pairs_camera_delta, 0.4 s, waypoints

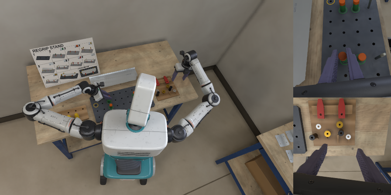R 234 -139 1436, -16 47 87, 97 -10 24, 75. L -273 -8 1402, 39 21 90, 44 81 -38, 21. Base. Camera 1328, 15 -48 -87

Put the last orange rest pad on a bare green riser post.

R: position x=+8 y=-2 z=+0 rotation rx=-0.6 ry=+1.1 rz=+0.2 grip=+5 | L: position x=-2 y=+5 z=+8 rotation rx=+0.1 ry=-0.1 rz=-0.1 grip=-21 | base forward=+0 left=+0 turn_left=+0.0
